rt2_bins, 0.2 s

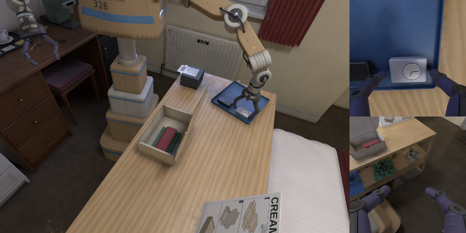R 406 -188 270, 49 50 -71, 68 -73 -4, 67, tips 0 -42 146, 0 41 146. L 249 703 29, 0 0 -100, 53 85 0, 82, tips 0 50 146, 0 -48 147. Base. Camera 1022 420 736, -68 -6 -73, -17 98 7

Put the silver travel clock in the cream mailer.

0 128 128 128 128 128 128 119 128 128 128 128 128 128 128 128 124 128 128 128 90 128 128 128 128 128 128 128 128 128
